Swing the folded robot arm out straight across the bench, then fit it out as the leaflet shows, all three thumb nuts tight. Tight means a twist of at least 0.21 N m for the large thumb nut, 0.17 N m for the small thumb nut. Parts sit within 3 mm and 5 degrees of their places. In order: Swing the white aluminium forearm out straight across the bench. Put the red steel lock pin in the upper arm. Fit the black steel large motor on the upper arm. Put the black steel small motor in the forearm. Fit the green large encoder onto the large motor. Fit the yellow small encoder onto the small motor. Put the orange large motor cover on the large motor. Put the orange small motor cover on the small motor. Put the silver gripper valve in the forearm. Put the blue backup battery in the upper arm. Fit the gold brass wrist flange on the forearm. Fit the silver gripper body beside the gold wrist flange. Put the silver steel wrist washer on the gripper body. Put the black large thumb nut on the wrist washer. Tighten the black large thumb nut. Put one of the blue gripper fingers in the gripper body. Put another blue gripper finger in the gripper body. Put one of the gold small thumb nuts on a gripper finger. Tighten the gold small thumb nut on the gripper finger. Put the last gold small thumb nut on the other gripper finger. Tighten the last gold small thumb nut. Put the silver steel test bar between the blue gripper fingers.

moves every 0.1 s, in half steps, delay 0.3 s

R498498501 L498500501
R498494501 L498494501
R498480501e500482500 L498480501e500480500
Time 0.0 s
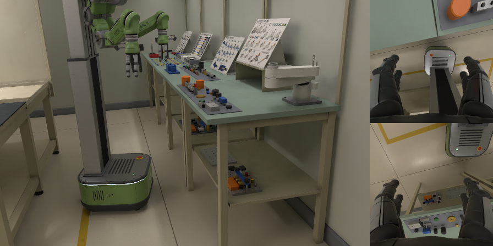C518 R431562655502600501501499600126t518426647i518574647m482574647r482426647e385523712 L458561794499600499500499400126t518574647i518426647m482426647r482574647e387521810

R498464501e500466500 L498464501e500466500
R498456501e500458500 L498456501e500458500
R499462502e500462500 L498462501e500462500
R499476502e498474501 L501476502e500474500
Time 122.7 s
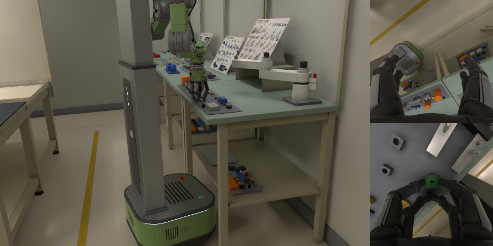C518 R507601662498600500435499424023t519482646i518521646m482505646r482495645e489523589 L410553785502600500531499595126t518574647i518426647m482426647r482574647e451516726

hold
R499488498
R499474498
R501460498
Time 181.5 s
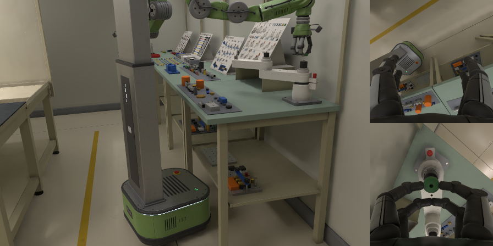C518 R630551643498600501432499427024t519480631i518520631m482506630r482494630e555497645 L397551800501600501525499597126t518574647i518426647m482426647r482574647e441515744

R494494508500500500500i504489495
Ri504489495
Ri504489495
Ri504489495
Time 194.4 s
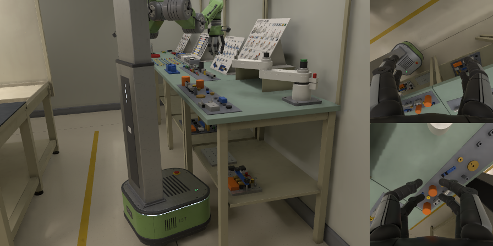C518 R533552735498600499446498416033t518475646i518524647m482524647r482476647e504509667 L396552802501600500525499597126t518574647i518426647m482426647r482574647e440516745

R433578558504498501500
R439582555504498501500
R449578546
R459568539
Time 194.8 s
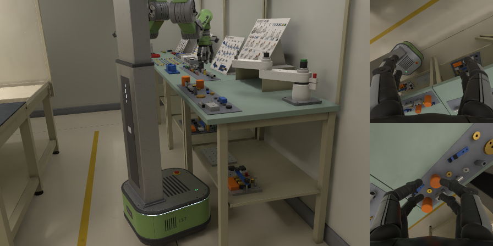C518 R518568748498600499448498415033t518475646i518525647m482525647r482475647e502516675 L396552802501600500525499597126t518574647i518426647m482426647r482574647e440516745

R470550527
R480534518
R490518507
R496506501
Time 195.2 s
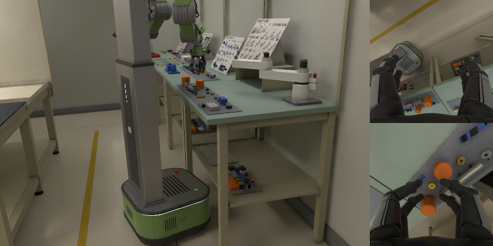C518 R509582757498600499448498414033t518475646i518525647m482525647r482475647e500519681 L396552802501600500525499597126t518574647i518426647m482426647r482574647e440516745

hold
hold
hold
hold
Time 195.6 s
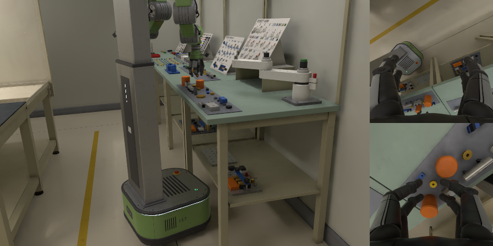C518 R508585758497600500448499414033t518475646i518525647m482525647r482475647e499520682 L396552802502600500525499597126t518574647i518426647m482426647r482574647e440516745

R501500498
hold
R501500496
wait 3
Rt500481501i500511501
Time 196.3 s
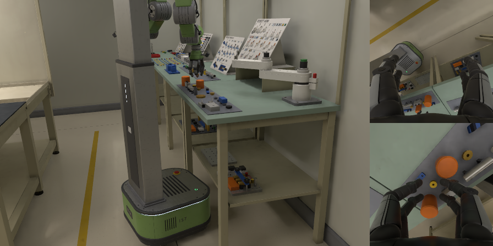C518 R508585758497600501448499414033t518475646i518525647m482525647r482475647e500520681 L396552802502600500525499597126t518574647i518426647m482426647r482574647e440516745

Rt500480502i500513502
Rt500482501i500513502
Rt500489501i500513501
Rt500492501i500513500
Rt500493501i500513500
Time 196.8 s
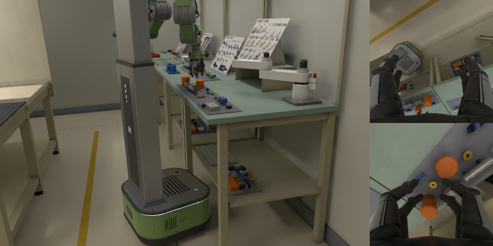C518 R508585758497600501448499414059t518459648i518534648m482525647r482475647e500520681 L396552802502600500525499597126t518574647i518426647m482426647r482574647e440516745

Rt500493501i500513499
Rt500493500i500510499
Rt500493500i500508500
Rt500493500i500506500
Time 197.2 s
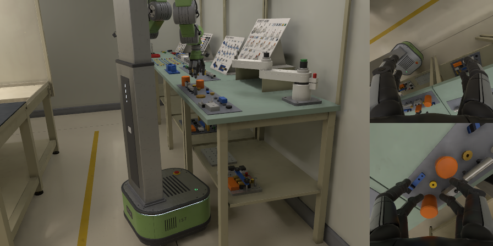C518 R508585758497600501448499414084t518448649i518549649m482525647r482475647e500520681 L396552802502600500525499597126t518574647i518426647m482426647r482574647e440516745

Rt500494500i500505500
Rt500494500i500505500
R499502498i500503500e501486502
R499514496t500496499i500503500e499490502
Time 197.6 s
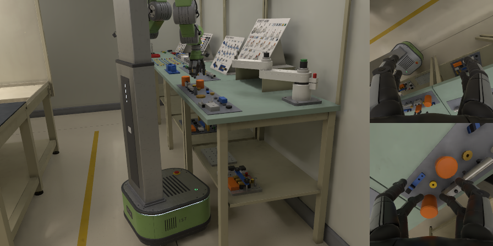C518 R508585758497600501448499414103t518439649i518558648m482525647r482475647e500520681 L396552802502600500525499597126t518574647i518426647m482426647r482574647e440516745

R496530495t500495499i500503500
R494546493t500495499
R495550495i500503500
R496548495t500496499i500503500
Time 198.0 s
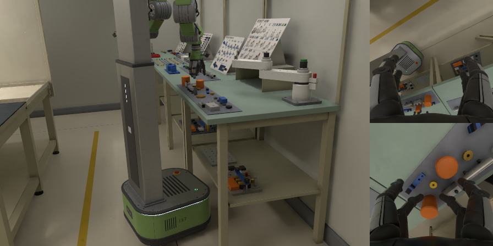C518 R508587758497600500448499414113t519434649i518563648m482525647r482475647e499519682 L396552802502600500525499597126t518574647i518426647m482426647r482574647e440515745

R497540497t500496499
R499528498t500496499i500503500
R499518498t500496499i500504499
R499510496t500495498i500504499
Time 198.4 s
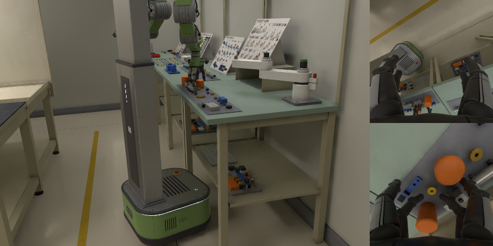C518 R507597757497600500448499414123t519428648i518567648m482525647r482475647e499521682 L396552802502600500525499597126t518574647i518426647m482426647r482574647e440515745

Rt500495498i500504499
hold
Ri500502499
Rm500497501r500503501
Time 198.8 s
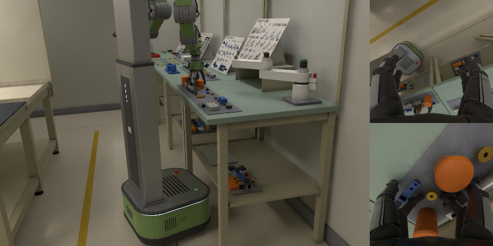C518 R507601757497600501448499414126t519423646i518571648m482525647r482475647e499522682 L396552802502600500525499597126t518574647i518426647m482426647r482574647e440515745

hold
Rt500501500i500501500
Rm500499500r500501500
Rm500501500r500499500
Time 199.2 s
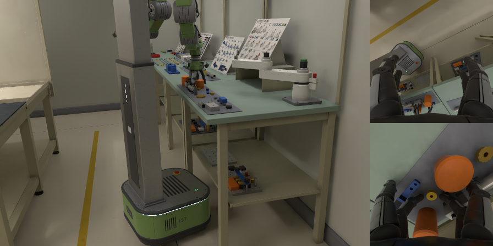C518 R507601757497600501448499414126t519420645i518573647m482523647r482476647e499522682 L396552802502600500525499597126t518574647i518426647m482426647r482574647e440515745

Rm500502500r500498500
Rm500503501
hold
hold
Rr500499500
Rr500500501
Rr500501501
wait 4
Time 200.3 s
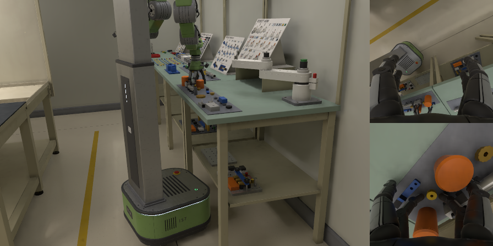C518 R507600758497600501448500414126t519421645i518574647m482523648r482477648e499522682 L396552802502600500525499597126t518574647i518426647m482426647r482574647e440515745

hold
Rm500495499r500506499
hold
Rr500505499
Rm500499500r500501500
Rm500502501r500498501
Rm500503501r500497501
hold
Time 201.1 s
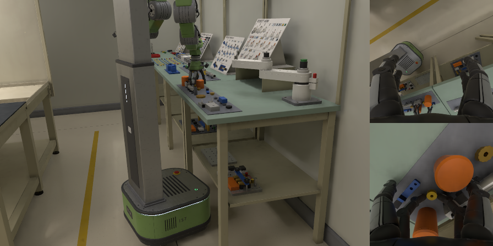C518 R507601757497600501448499414126t519421645i518574647m482521647r482480648e499522682 L396552802502600500525499597126t518574647i518426647m482426647r482574647e440515745

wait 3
R501500498
hold
hold
Rt500499500m500499500r500501500
Rm500498500r500502500
Rm500495499r500505499
hold
Rt500501500m500498500r500503499
Rr500502500
hold
Rm500499500r500501500
Rt500499500
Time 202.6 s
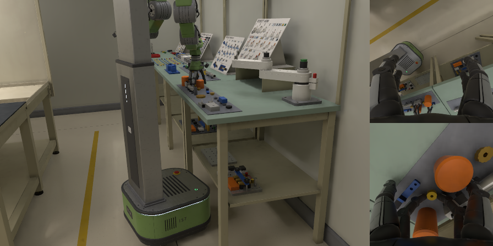C518 R507601757497600501448499414126t519420645i518574647m482519647r482482647e499522682 L396552802502600500525499597126t518574647i518426647m482426647r482574647e440515745

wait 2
Rm500500501
hold
Rr500500501
Rt500501500m500501500r500501500
R499500498m500502500
R499490498
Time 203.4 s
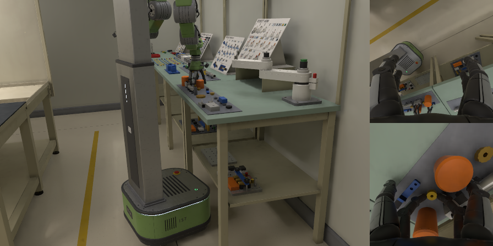C518 R507600757497600501448499414126t519420645i518574647m482519648r482482648e499522682 L396552802502600500525499597126t518574647i518426647m482426647r482574647e440515745

R499476498
R500456500t500499500m500496499r500504499
R501446498
R501450496
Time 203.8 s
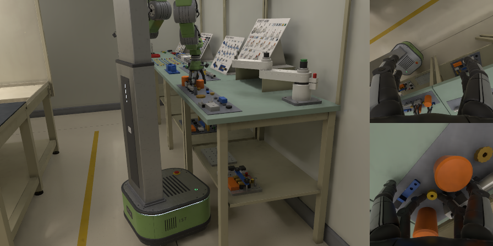C518 R507599757497600501448499414126t519421645i518574647m482521648r482482648e499521682 L396552802502600500525499597126t518574647i518426647m482426647r482574647e440515745

R499462498
R499480498t500501500
Rm500498499
hold
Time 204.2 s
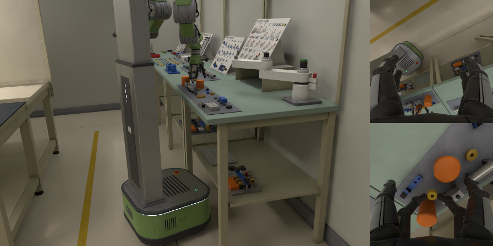C518 R507589757498600501448500414126t519420645i518574647m482520648r482483648e499520680 L396552802502600500525499597126t518574647i518426647m482426647r482574647e440515745

hold
R503482497t500499500
R509468493
R531470483
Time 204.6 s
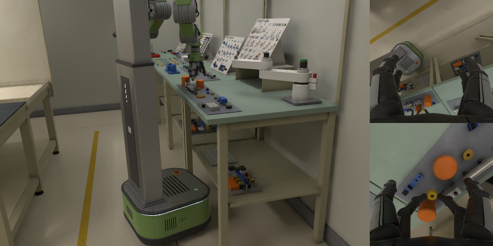C518 R507588757497600501448499414126t519421645i518574647m482520647r482483648e499520681 L396552802502600500525499597126t518574647i518426647m482426647r482574647e440515745

R556482470500502500500
R582494458500504500500
R596508450498506501500
R599522447498506499500
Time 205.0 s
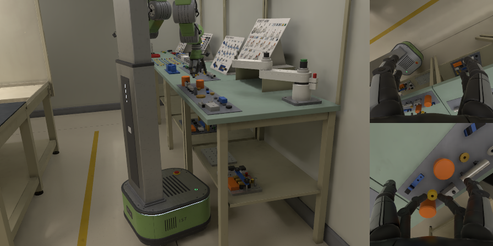C518 R511583755497600501448500414126t519420645i518574647m482520647r482483648e501519678 L396552802502600500525499597126t518574647i518426647m482426647r482574647e440515745

R595528448499506498500
R581532454
R566532460499504498500
R548528472
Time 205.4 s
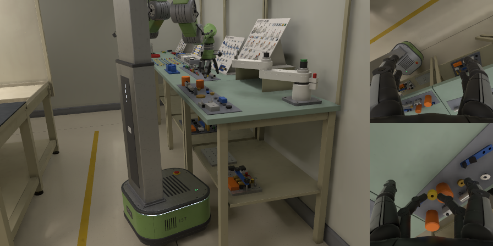C518 R531585745497600500445499417126t519420645i518574647m482520647r482483648e506521672 L396552801502600500525499597126t518574647i518426647m482426647r482574647e440515745

R532520481
R516510489
R505502495
hold
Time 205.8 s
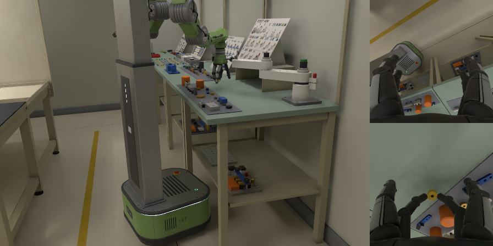C518 R544592738497600500443499418126t519420645i518574647m482520647r482483648e509522671 L396552802502600500525499597126t518574647i518426647m482426647r482574647e440515745

hold
hold
hold
R499514498
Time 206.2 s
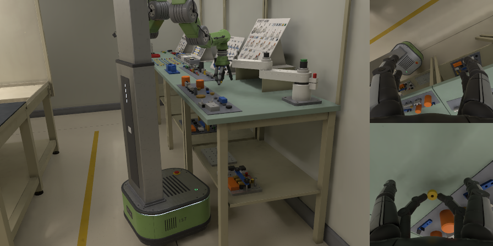C518 R546593737498600500443499418126t519420645i518574647m482520647r482483648e509522671 L396552802502600500525499597126t518574647i518426647m482426647r482574647e440515745

R499530498
R499538498
R501534498
R499526496
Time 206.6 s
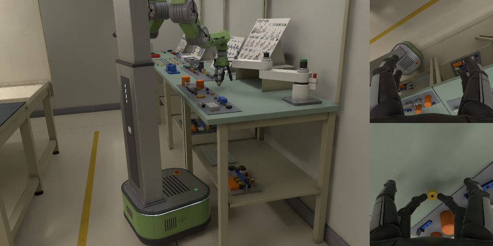C518 R545596737498600500443499418126t519420645i518574647m482520647r482483648e509522671 L396552802502600500525499597126t518574647i518426647m482426647r482574647e440515745

R501514498
R499506496
hold
Rt500501500
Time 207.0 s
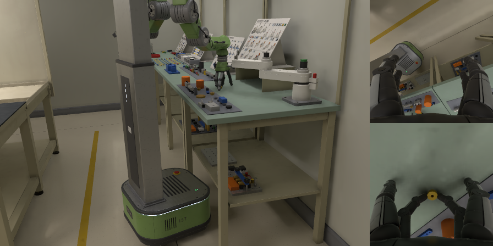C518 R546602737498600500443499418126t519420645i518574647m482520647r482483648e509523672 L396552802502600500525499597126t518574647i518426647m482426647r482574647e440515745

hold
Rm500504500r500497500
Rr500497499
Rt500499500
Rm500504500r500497500
Rm500504500r500495501
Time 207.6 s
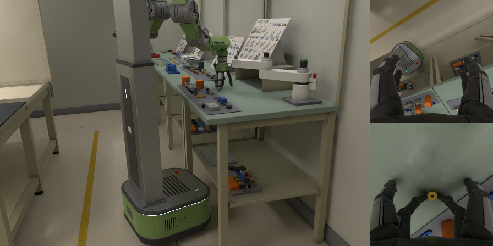C518 R546602737498600500443499418126t519421645i518574647m482521647r482483647e509524671 L396552802502600500525499597126t518574647i518426647m482426647r482574647e440515745

Rm500505501
Rt500501500r500496501
Rm500500501r500494501
Rm500498501r500494501
Rm500497501
Rm500496500
Rm500495499r500500501
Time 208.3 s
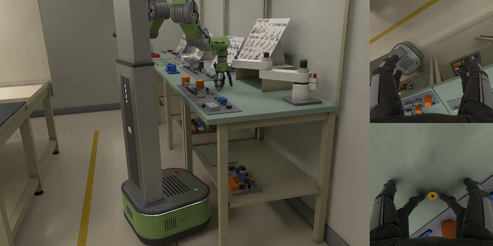C518 R546602737498600500443499418126t519421645i518574647m482526648r482476647e509524671 L396552802502600500525499597126t518574647i518426647m482426647r482574647e440515745

Rr500504500
R500500500r500505500
R499490498m500499500r500506499
R496478499r500506499
